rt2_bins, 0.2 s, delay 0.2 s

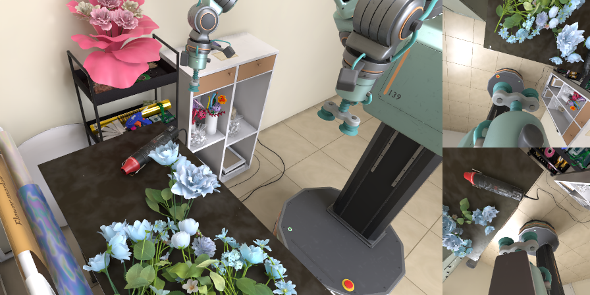R 516 -461 201, 19 14 -97, -63 -74 -23, 40. L 529 -18 377, 0 0 -100, 0 -100 0, 40. Camera 996 170 696, -52 -52 -67, -77 63 11

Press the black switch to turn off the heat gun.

0 141 122 112 135 122 102 0 128 128 128 128 128 128 0
